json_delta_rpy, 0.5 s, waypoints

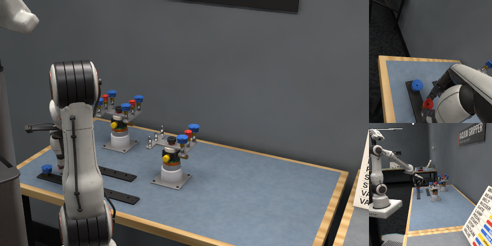R 248 483 62, 0 0 -100, 41 91 0, 7, tips 22 47 176, 22 87 178, 10 64 89, -15 60 80, -31 60 72. Camera -455 -955 917, 60 69 -41, 76 -65 1

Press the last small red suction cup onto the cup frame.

{"arm": {"position": {"x": 77.9, "y": -44.9, "z": 166.0}, "rotation": {"roll": -0.3, "pitch": 0.3, "yaw": 0.3}, "grip": 0.00, "thumb": {"thumb_x": 0.9, "thumb_y": 11.4, "thumb_z": -2.9}, "index": {"index_x": 2.1, "index_y": -11.0, "index_z": -2.9}, "middle": {"middle_x": -0.1, "middle_y": 0.1, "middle_z": 0.0}, "ring": {"ring_x": -0.3, "ring_y": 0.2, "ring_z": 0.0}, "little": {"little_x": 0.9, "little_y": -0.8, "little_z": 0.1}}}
